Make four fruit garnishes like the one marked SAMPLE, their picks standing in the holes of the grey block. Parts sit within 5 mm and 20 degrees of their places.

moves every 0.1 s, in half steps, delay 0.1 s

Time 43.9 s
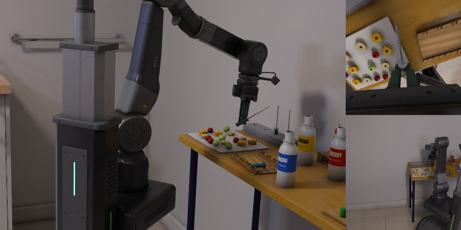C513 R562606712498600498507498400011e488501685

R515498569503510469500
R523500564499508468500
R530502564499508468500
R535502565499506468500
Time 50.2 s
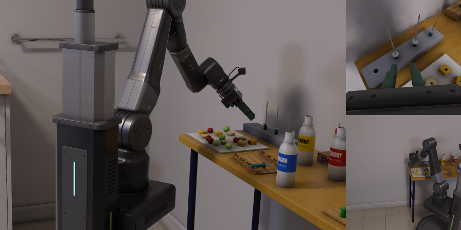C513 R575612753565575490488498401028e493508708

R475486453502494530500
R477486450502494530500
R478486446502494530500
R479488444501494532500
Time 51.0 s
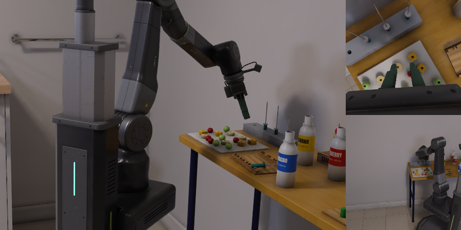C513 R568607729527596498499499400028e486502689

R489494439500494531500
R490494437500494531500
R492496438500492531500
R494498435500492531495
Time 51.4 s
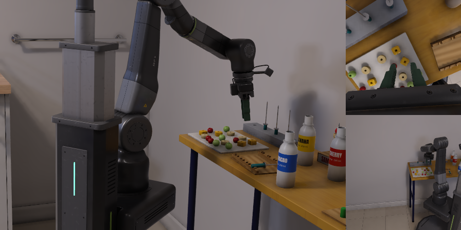C513 R566606718508600500504500400031e488501686

R498502428496492528500
R505506418495490527500
R511510408495488527500
R517512399495488527500
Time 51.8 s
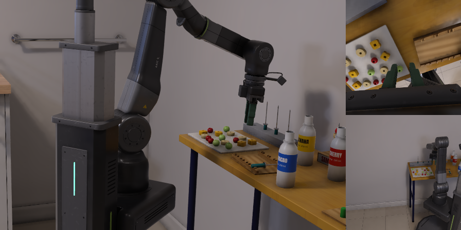C513 R567607700488599498512499401026e496503684

R520514394492488528500
R521516392492488528500
R521520395493488526503
R519522399493490526500
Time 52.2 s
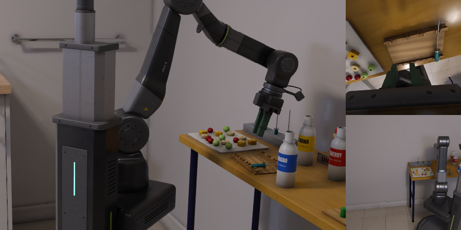C513 R572611678468594492521499402026e511508682

R516524408492490528500
R510524421492488528500
R501524439493488526497
R492524457494488525500
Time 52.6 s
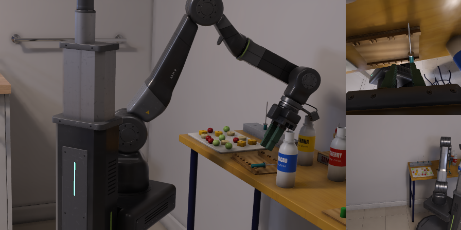C513 R574616661451586485529500404029e526515678

R486526474495492518500
R481528485
R478534491
R478534493
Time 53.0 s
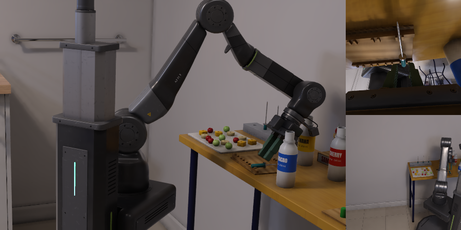C513 R570624657444581481532500405024e531518678

R484526495
R489516498
R494508498
R496506500
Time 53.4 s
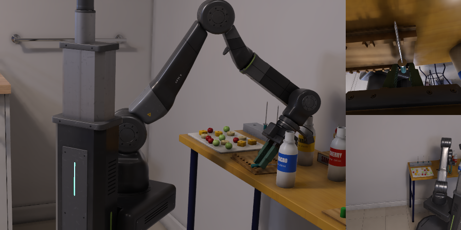C513 R568627656444581481532500405024e532519678

hold
R497502501
hold
hold
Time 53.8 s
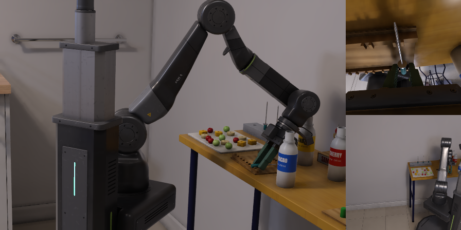C513 R568627656444581481532500405024e532519678

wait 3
R496498500500500500492
hold
hold
R500500500
R500500500500500500493
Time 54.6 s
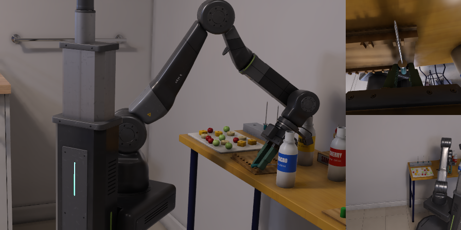C513 R568627656444581481532500405016e532519677

hold
R497498501500500500495
hold
hold
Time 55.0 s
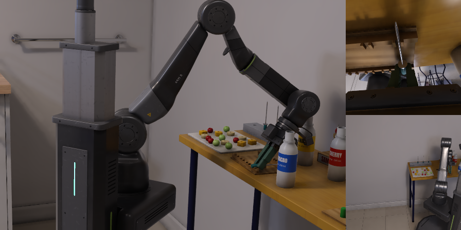C513 R568627656444581481532500405011e532519678

hold
R498488499
R498476499
R497466501
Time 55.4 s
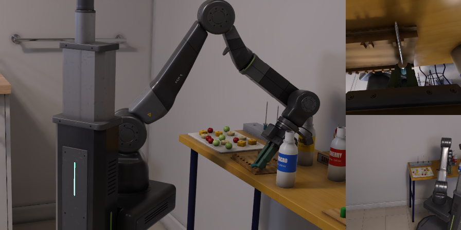C513 R568626656444581481532500405011e531518677

R499462502499500497500
R499464509501502491500
R497470517502504485500
R493474533506506480500
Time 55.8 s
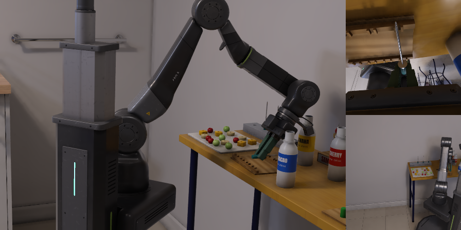C513 R568619657448583482531499405011e524514677

R490474550507508478500
R486474567505510477500
R482476581505508477500
R482478593505508477500
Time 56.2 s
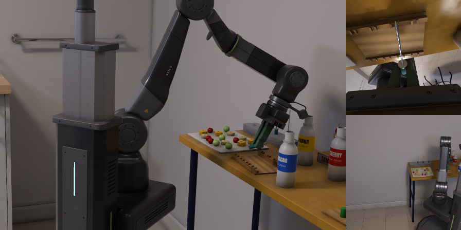C513 R566614669461591488525498403011e510507680

R480478599505508477500
R479480605507508478500
R478480609507508478500
R480484610507508478500
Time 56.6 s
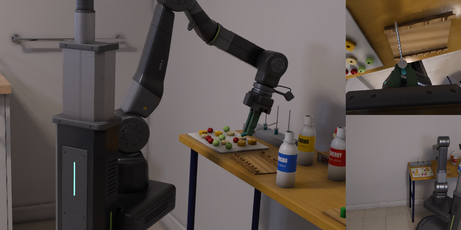C513 R562609690476597493520497402011e497503683

R483486610508508477500
R484488604508508477500
R487490596505508477500
R493494586505508477500
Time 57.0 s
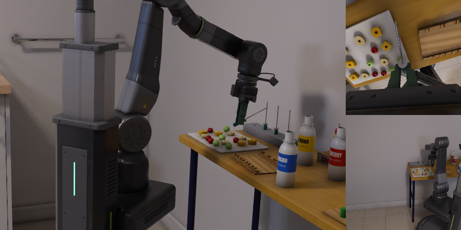C513 R558607713493600498514499401011e488501685

R501498577506508475500
R507498571504506474500
R514498568501506472500
R520500569502506471500
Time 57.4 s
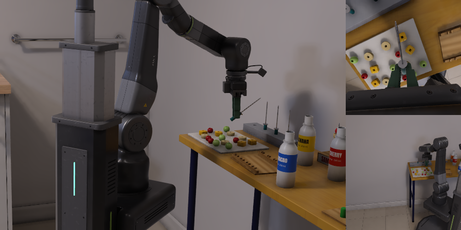C513 R559606729511599500508499400011e485501688

R525502573502506471500
R529502573500506469500
R536502575500506469500
R537502573500504469500
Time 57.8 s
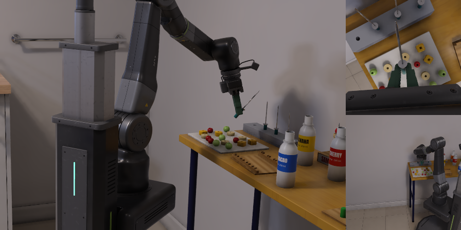C513 R566606746534594499502498400011e487503696

R538502571500504469500
R539500570500504469500
R538502567502506471500
R538504560502506471500
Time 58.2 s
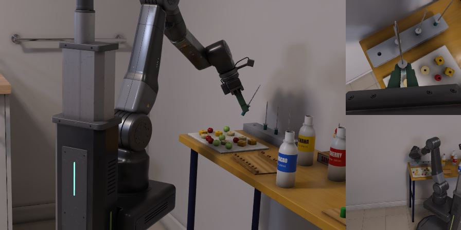C513 R573607760551586497499497400011e491507707

R535504553500506469500
R532504544500506469500
R529504537500504469500
R523504527500504469500
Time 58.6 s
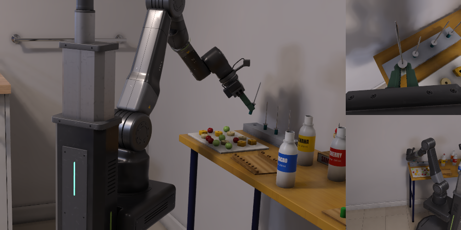C513 R581608772570571494493499400011e496512717

R517504518499504471500
R509508508501504479500
R503516502501502487500
R500528500
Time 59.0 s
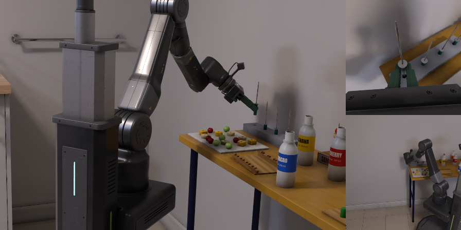C513 R584610775580560492490500400011e498516723

R498536499
R499528497
R499516497
R499508497
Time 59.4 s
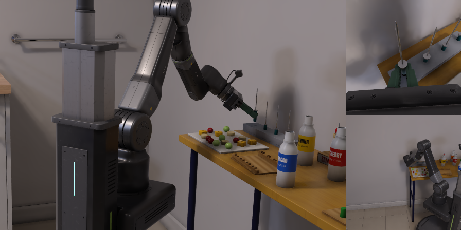C513 R584616775581559492490500400011e501518725

R498506499
hold
R498500499
hold
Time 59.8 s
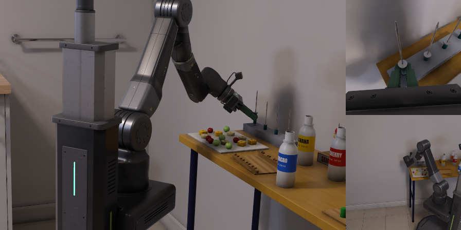C513 R584618775581559492491500400011e501519726

hold
R501500498
hold
R501500498
R499502497
R499504497
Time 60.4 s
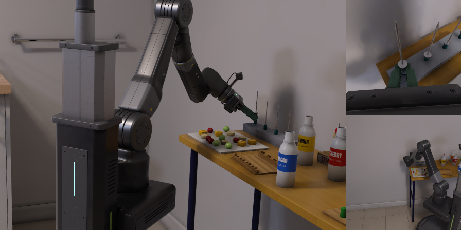C513 R584618775581559492490500400011e501519726

R498506499
R500506500
R500504500
R498504499
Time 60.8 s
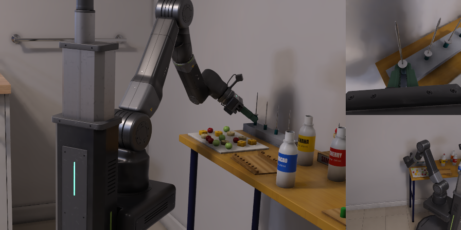C513 R584619775581559492490500400011e502520727

R498506499
R498506499
R499504497
hold
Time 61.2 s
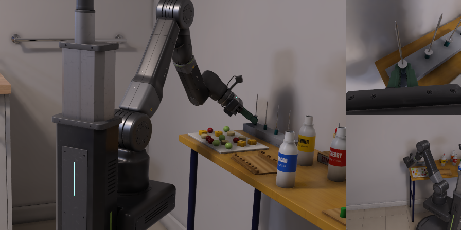C513 R584621775581559492491500400011e502520728

hold
hold
R498498499500500500517
hold
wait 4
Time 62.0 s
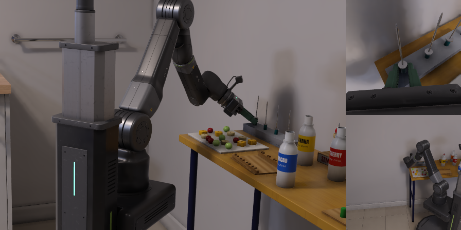C513 R584621775581559493491500400028e502520727

hold
hold
hold
hold
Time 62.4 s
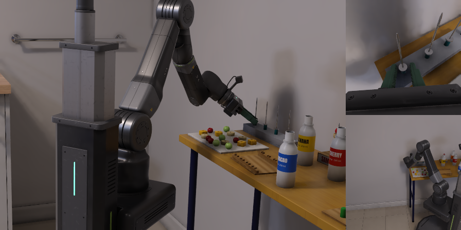C513 R584621775581559493491500400028e502520727

R487490501500500500504
R476480504
R465472504
R460470500499500502503
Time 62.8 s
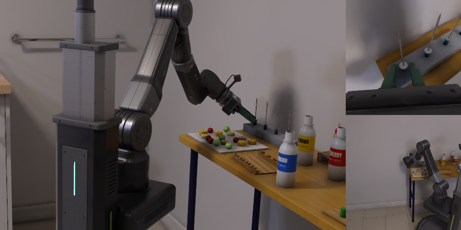C513 R580618775581559493491500400032e499518726

R457476494500498512500
R457486485501496522500
R457490478499494528500
R458492473500494531500
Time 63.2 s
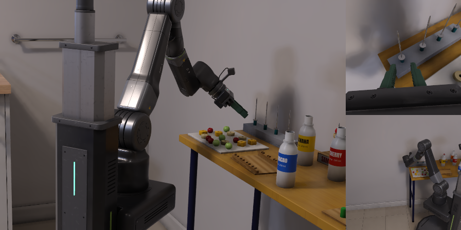C513 R572614774574567494493499400031e493513719

R457494470501494532504
R458494469501494532500
R461494468500492531500
R461496468499492532500
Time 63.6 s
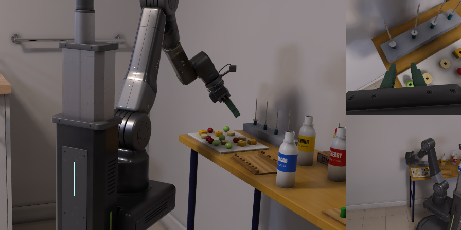C513 R563613768557582498498499400031e488508710

R462496466499494532506
R464496468500494531500
R466498467501494532497
R466498467500494533500
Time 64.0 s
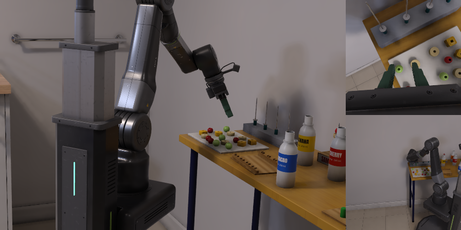C513 R555613761538593500504499400037e486505703

R470498469499492532500
R473504471498490529508
R478524467498488529500
R481540467496486528500
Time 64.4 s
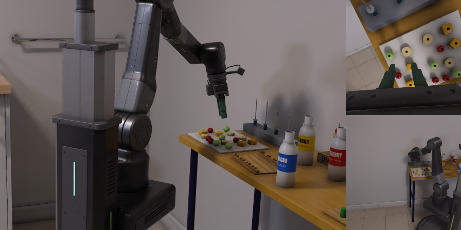C513 R549614755516599502511500401034e487504699

R486548477495488523500
R491546487498492515500
R496542495499496509500
R498536496
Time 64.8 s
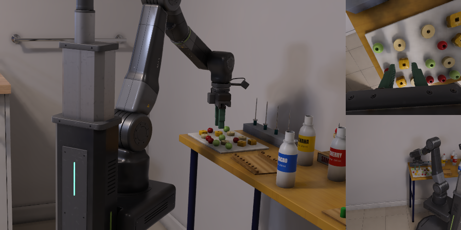C513 R547625750500600500519500402035e493507704

R498526499
R498512499
R498506499
R498504499
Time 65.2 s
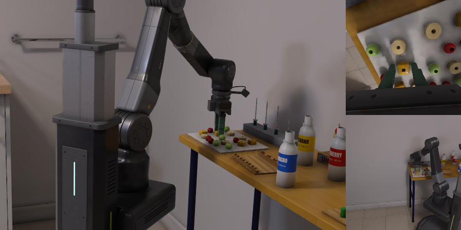C513 R547628750500600500519500402035e494508706

hold
R498500499
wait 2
R498500499500500500494
hold
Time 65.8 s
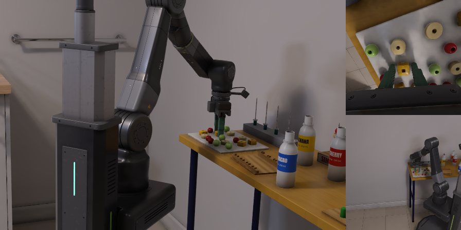C513 R547629750500600500519500402035e494508707

hold
R498498499500500500494
hold
R500498500501500498494
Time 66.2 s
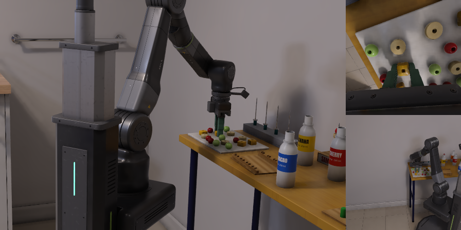C513 R547629750500600500519500402025e494508707

hold
hold
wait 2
R499488497
R499476497
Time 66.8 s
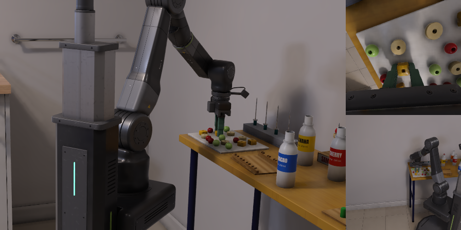C513 R547628750500600500519500402024e494507706

R498462499
R500452500500498500500
R508442505500494500500
R519438512499490502500
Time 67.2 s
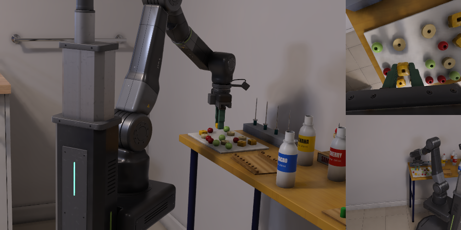C513 R548619751500600500521500402024e491505702

R534434524499488502500
R549432535500488500500
R560432543500490500500
R568436546500490500500
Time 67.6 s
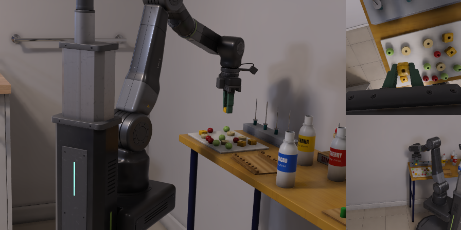C513 R559603759500600500530500404024e494506703

R570448547500488500500
R567460545501488498500
R560476540501490498500
R553488536501492498500
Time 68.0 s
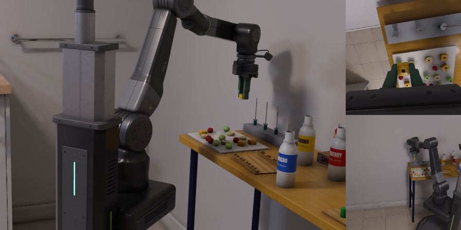C513 R573596768500600500537500407024e502512711

R550498534500494500500
R546500529500496500500
R532502520
R517500511501498498500
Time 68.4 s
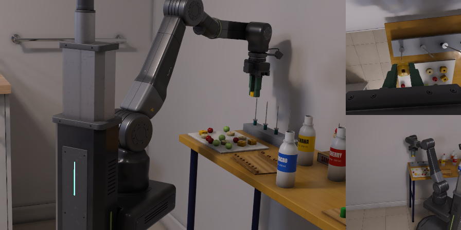C513 R582596774499600500540500408024e510518718

R508498505
R504498505
hold
R499500502
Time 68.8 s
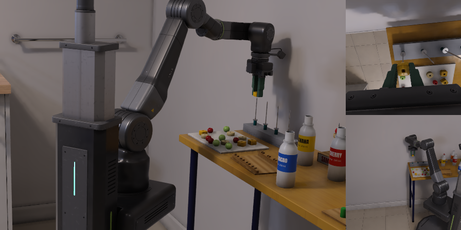C513 R583596775500600500540500408024e511519719

hold
hold
R498498499
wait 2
R498500499
R497502498
R497506498
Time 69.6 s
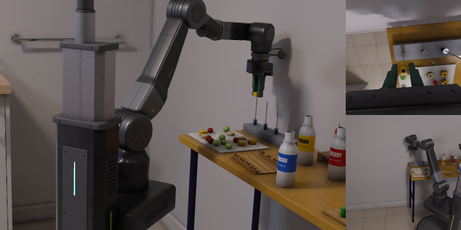C513 R583596775500600500540500408024e511519719

R498506499
R498508499
R498510499
R498510499
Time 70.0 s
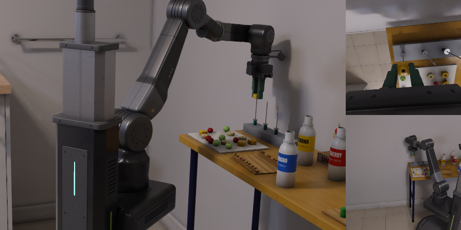C513 R583599775500600500540500408024e511519719

R498512499
R498512499
R498514499
R498514499
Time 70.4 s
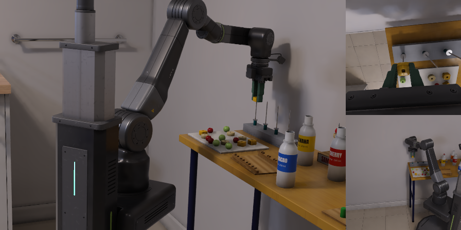C513 R583602775500600500540500408024e512520720

R498514499
R498510499
R497506498
R497502498
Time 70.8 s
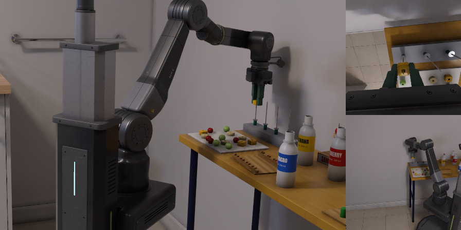C513 R583604775500600500540500408024e512520720

hold
hold
R498506499
R498516499
R498524499
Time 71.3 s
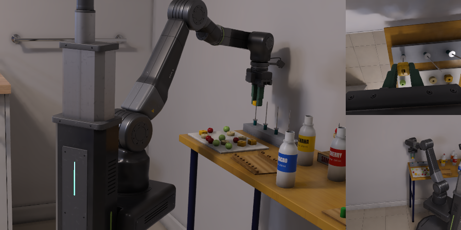C513 R583606775500600500540500408024e513521721

R498528499
R498530499
R498530499
R498526499
